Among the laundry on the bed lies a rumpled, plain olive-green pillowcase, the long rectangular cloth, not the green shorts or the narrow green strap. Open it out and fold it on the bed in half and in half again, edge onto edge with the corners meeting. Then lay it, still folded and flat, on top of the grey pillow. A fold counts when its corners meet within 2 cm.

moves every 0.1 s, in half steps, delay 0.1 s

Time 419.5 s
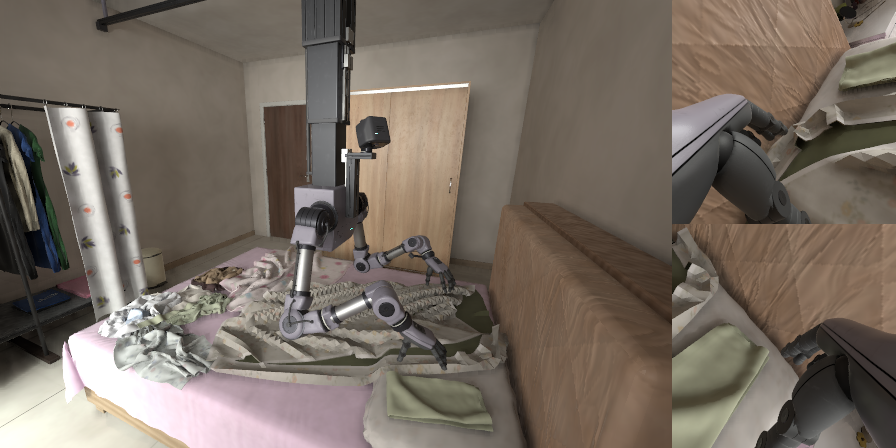C514 R565651431505600500600495492096t515488623i526604625m505606625r484607622l460602603e469638456 L622654554508599487447515584096t515512623i525399626m505393625r484394622l460398603e539645606

hold
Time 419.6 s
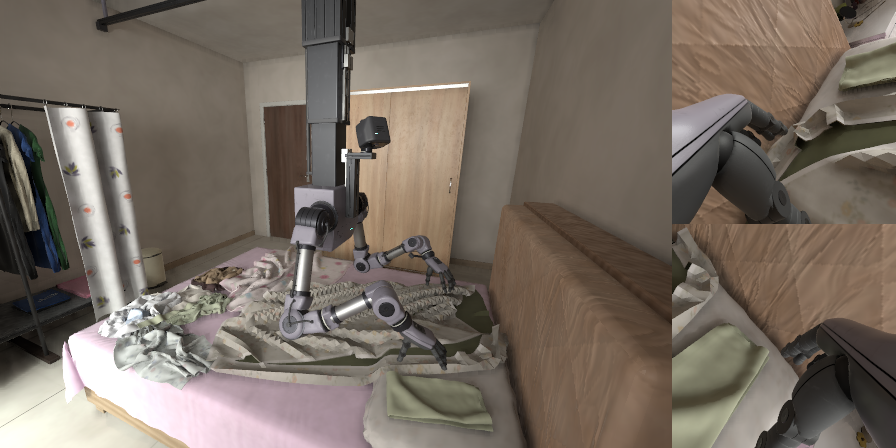C514 R565651431505600500600495492096t515488623i526604625m505606625r484607622l460602603e469638456 L622654554508599487447515584096t515512623i525399626m505393625r484394622l460398603e539645606

done
